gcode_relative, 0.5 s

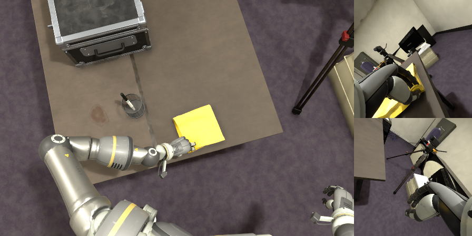R 630 -306 254, 0 0 -100, 100 0 0, 11, tips 12 28 105, 20 51 105, 5 51 105, -8 34 55, -18 33 50. L 570 143 20, 25 -20 -95, -74 60 -32, 8, tips 13 -29 103, 19 -50 105, 5 -50 105, -8 -34 50, -18 -34 45. Camera 451 115 1181, 17 11 -98, 50 -87 -1

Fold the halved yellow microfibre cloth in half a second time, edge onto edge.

T1 G91 G1 X0.0 Y0.0 Z0.0 A0.0 B0.0 C0.0 S11.0
T2 G91 G1 X4.1 Y-2.6 Z11.0 A8.7 B10.5 C0.7 S9.0
T2 M100 (thumb) -0.5 1.2 0.3
T2 M100 (index) 1.1 -1.2 0.3
T2 M100 (ring) 0.2 -0.6 3.2
T2 M100 (little) -0.3 0.9 2.6
